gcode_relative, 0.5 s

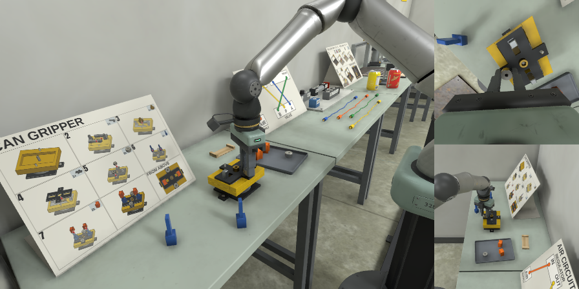R 323 -407 879, 0 0 -100, -46 -89 0, 24. Camera 804 -42 1229, -65 -64 -41, -67 73 -8

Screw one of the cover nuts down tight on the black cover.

G91 G1 X-0.1 Y-0.3 Z0.2 A0.0 B0.0 C-50.3 S0.0
